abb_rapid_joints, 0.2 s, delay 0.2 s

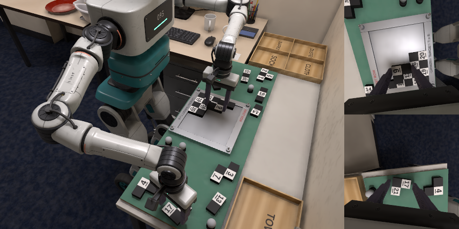R joints 68 74 -77 88 -96 82 119, 444 -485 47, 1 0 -100, -96 27 -1, 78. L joints 87 11 -96 95 -93 84 -7, 407 -13 69, 0 1 -100, -100 1 0, 67. Torso joints 357. Base. Camera 586 -760 788, -32 62 -72, 89 45 -1
T_ROB_R: MoveAbsJ [68.4,74.0,-76.6,87.8,-95.6,82.1,118.9], vmax, fine, tool0;
T_ROB_R: g_MoveTo 77.6;
T_ROB_L: MoveAbsJ [86.9,10.9,-96.2,94.7,-93.4,83.9,-6.6], vmax, fine, tool0;
T_ROB_L: g_MoveTo 66.6;
Set_torso [356.8];
Set_base [0.0,0.0,0.0];

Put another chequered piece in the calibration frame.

T_ROB_R: MoveAbsJ [68.4,74.0,-76.6,87.7,-95.6,82.0,118.8], vmax, fine, tool0;
T_ROB_L: MoveAbsJ [86.1,10.9,-96.8,94.7,-94.5,82.9,-6.4], vmax, fine, tool0;
T_ROB_L: g_MoveTo 61.4;
Set_base [-0.1,0.0,0.0];
